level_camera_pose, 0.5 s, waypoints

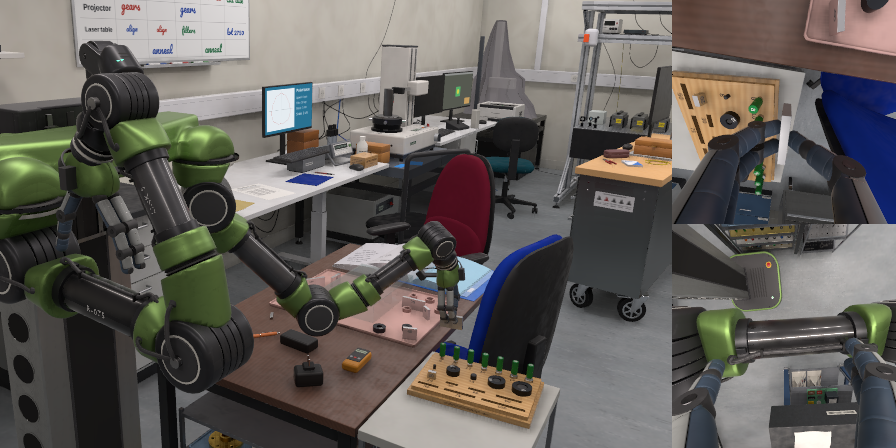R -342 325 883, 0 100 0, 88 0 -48, 126, tips 0 -75 146, 12 74 147, -12 74 147. L 326 717 1529, 13 99 -11, 46 3 89, 3, tips 0 10 144, 12 -10 146, -12 -10 146. Base. Camera 1586, 1 29 96, 100 -3 0
R414581471500600500588500452126t500500500i500500500m500500500 L581679632513599489546503589003t500500500i500500500m500500500 B500500500

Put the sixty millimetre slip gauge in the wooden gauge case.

L603681590517598491544501590000t500482492i500517492m500516492
